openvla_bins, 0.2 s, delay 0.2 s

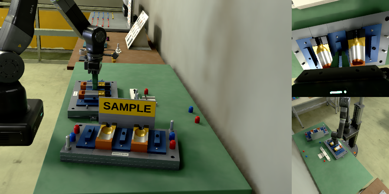R -223 -48 1378, -6 93 37, 2 37 -93, 8. Base. Camera 1412, 6 -93 -37

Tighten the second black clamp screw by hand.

128 128 128 122 212 162 0 128 128 128
